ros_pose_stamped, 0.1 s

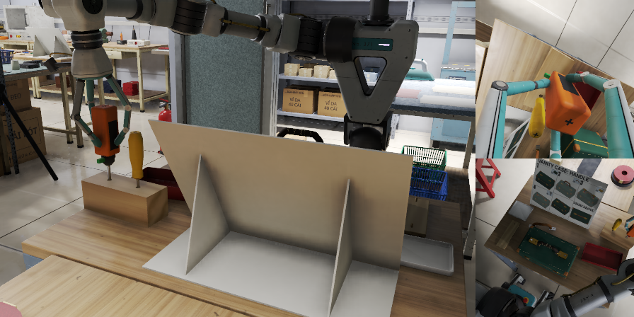R 691 -440 945, -10 0 -100, -100 3 10, 35, tips 0 -15 196, 26 13 199, -23 15 199. Camera 1371 243 1222, -84 -43 -32, -46 89 1
pose: {position: {x: 0.6910, y: -0.4397, z: 0.9449}, orientation: {x: 0.697, y: -0.715, z: -0.033, w: 0.034}}
gripper: {position: 0.0346}
thumb: {thumb_x: 0.0000, thumb_y: -0.0148, thumb_z: 0.1963}
index: {index_x: 0.0258, index_y: 0.0133, index_z: 0.1991}
middle: {middle_x: -0.0227, middle_y: 0.0151, middle_z: 0.1990}

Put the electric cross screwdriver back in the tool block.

pose: {position: {x: 0.6914, y: -0.4383, z: 0.9383}, orientation: {x: 0.697, y: -0.716, z: -0.034, w: 0.034}}
gripper: {position: 0.0197}
thumb: {thumb_x: 0.0000, thumb_y: 0.0106, thumb_z: 0.1865}
index: {index_x: -0.0132, index_y: -0.0071, index_z: 0.1838}
middle: {middle_x: 0.0135, middle_y: -0.0068, middle_z: 0.1838}
